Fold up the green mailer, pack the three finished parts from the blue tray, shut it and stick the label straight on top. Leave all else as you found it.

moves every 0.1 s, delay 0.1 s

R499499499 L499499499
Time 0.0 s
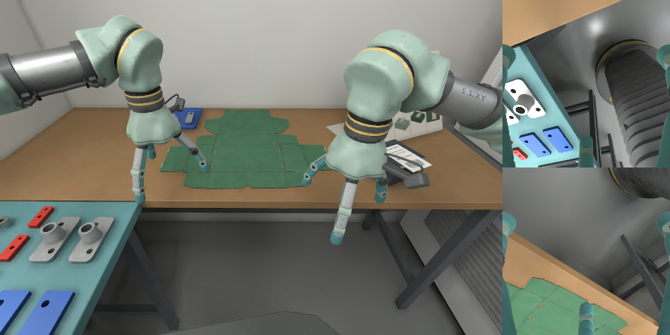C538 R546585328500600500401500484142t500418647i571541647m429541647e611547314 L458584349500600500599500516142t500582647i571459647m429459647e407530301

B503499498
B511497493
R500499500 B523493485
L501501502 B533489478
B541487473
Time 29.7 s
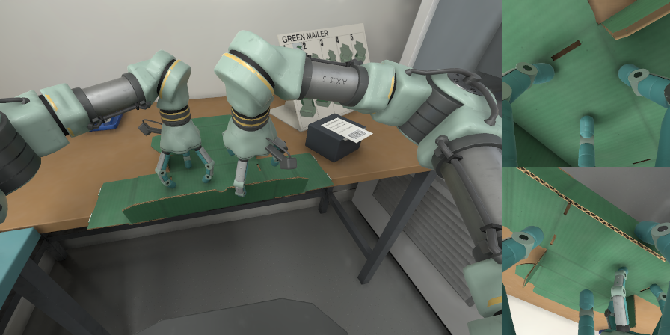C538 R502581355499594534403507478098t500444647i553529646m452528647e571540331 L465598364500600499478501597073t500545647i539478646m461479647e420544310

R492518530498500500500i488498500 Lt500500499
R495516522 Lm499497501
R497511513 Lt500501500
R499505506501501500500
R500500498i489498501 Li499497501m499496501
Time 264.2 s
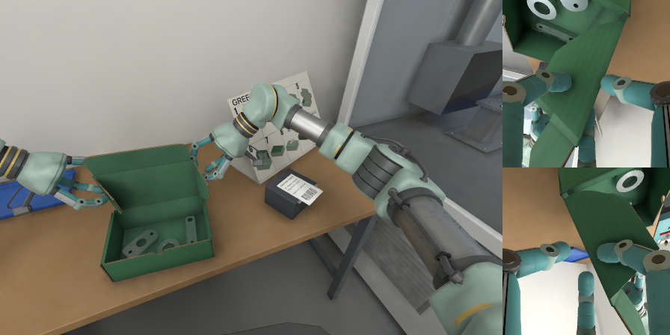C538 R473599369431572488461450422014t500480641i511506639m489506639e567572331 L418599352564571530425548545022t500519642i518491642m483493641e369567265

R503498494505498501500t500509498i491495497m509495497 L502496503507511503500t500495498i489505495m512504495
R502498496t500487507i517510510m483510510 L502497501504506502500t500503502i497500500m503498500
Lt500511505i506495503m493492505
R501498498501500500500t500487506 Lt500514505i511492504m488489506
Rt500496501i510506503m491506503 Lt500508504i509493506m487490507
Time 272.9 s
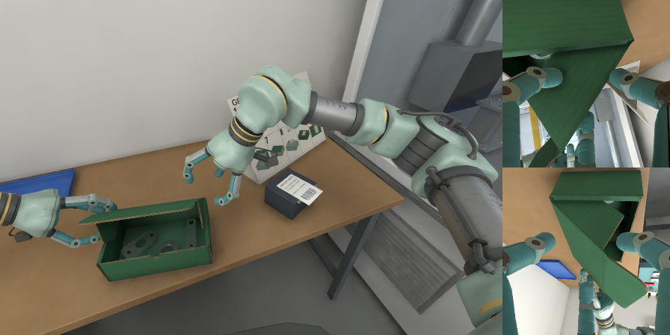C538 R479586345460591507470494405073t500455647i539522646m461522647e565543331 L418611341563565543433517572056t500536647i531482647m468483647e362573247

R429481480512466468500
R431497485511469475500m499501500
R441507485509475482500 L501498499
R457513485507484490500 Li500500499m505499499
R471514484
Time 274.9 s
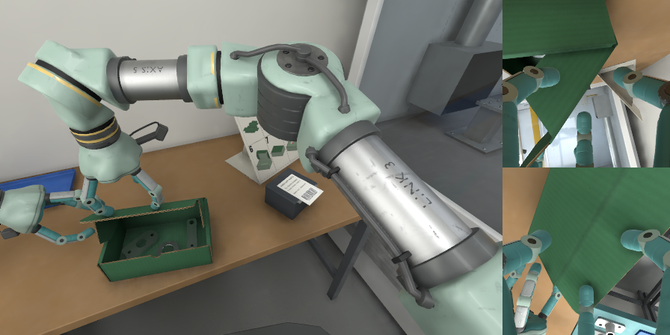C538 R446586334497599514518514403079t500452647i541524646m459524647e518529319 L410608342566563541435520573064t500541647i534479647m468478647e363573247

R501499499 L488494500498511476500t500503500i503499500m496500500
R499498499 L493496500498511475500t500511500i510494500m489495500
R495497498 L497499500498510475500t500503500i503498500m497498500
R490497497 L507505502499510477500t500510500i509495500m491495500
R485497496500499500500 L517512504499508480500t500515500i513492500m487492500
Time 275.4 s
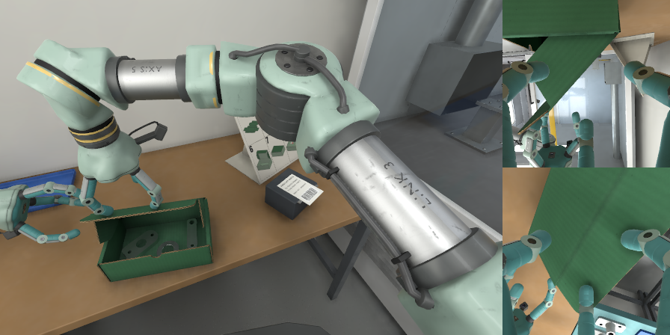C538 R445586334497599514518514403079t500452647i541523646m459524647e517528319 L405606342588538528457542580087t500552647i544474647m455474647e367578256

R485497497 L525516505499506486500t500522500i520489500m480489500
R489497498 L526516505t500522500i521488500m479488500
R494497498 L520510503t500514500i515491499m485491499
Lt500507500
Lt500505499
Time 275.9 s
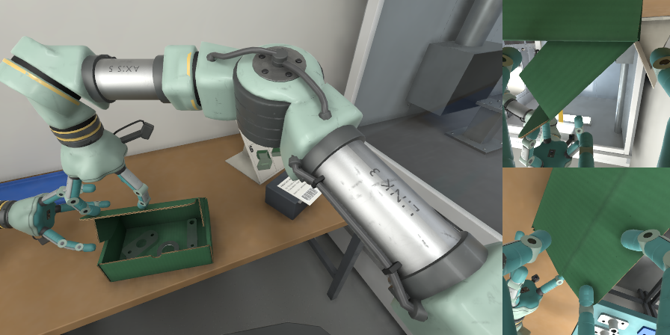C538 R440585333498599514519514403079t500452647i541524646m459524647e511528315 L413611344596520520473550582142t500579647i570460647m430460647e374587264

L502499498
Lt500501500
Rm499501500
L504498499t500499500
L508498500
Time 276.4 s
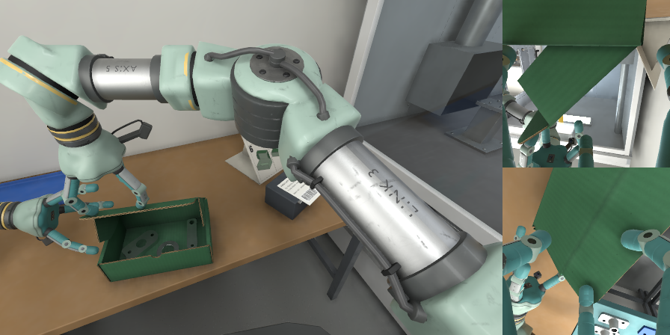C538 R439585333497599514519514403079t500452647i541524646m459524647e511528315 L414612344596520520472550582142t500582647i570459647m430459646e373587264

L513498502
L519498503
L522498503
L523498503
L519500503498501500500
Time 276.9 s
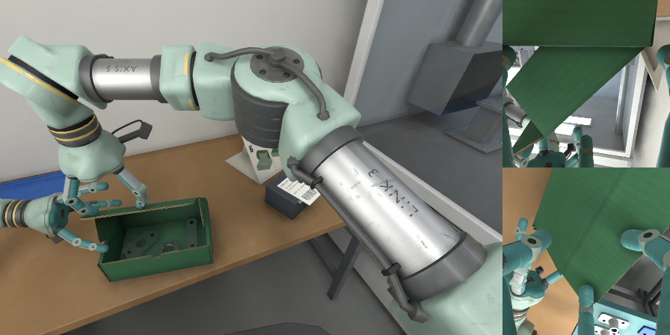C538 R439585333497599514519514403079t500452647i541524646m459524647e511529315 L420611345596521520472550582142t500582646i570459647m430459646e374588264

L512504503496501499500
L506507503494500499500
L502509503493500499500
Rm499501499 L501508502493500499500
L501506501494500499500
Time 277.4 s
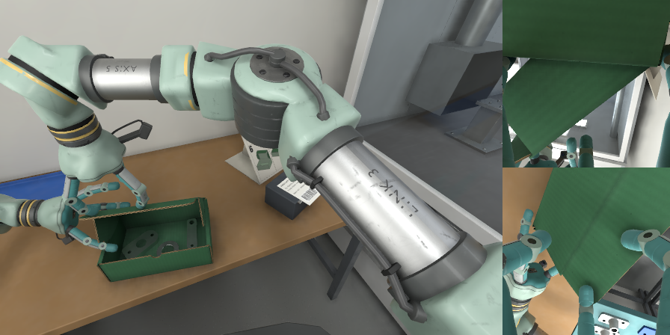C538 R439585333497599514519514403079t500452647i541524646m458524647e511529315 L423615347596520517474557578142t500582646i570458647m429459646e376589267

hold
Rm500500501 L501502500498500500500i502501500
Li502502500
Ri500501500
Rm501500500 L502499499i503503499
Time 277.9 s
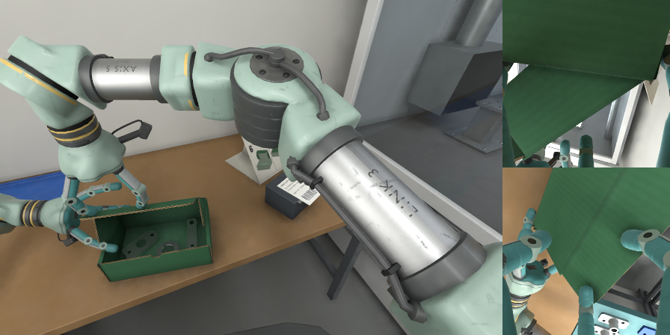C538 R439585333497599514519514403079t500452647i541524646m458524647e511529315 L423616347596521516474560576142t500582646i570458647m429459646e377590269

hold
R502500499 Li503504499
R502501496
R502504493 Li504503499
R502508489501500501500
R502513486503501501500
R503517485505501501500m499501500 Li504503500
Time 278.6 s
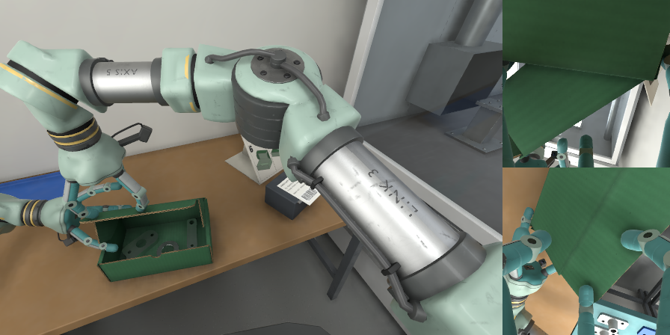C538 R439587331497599514519515403079t500452647i542523646m459524646e512530316 L423616347596521516474560576142t500582646i570459646m429459646e377589269

R504520486506500501500 Li504503500
R503523488509500502500
R502525491513500503500i500502501
R501526495517500503500 Li502504500
R501525500517500503500i500501501e497513502
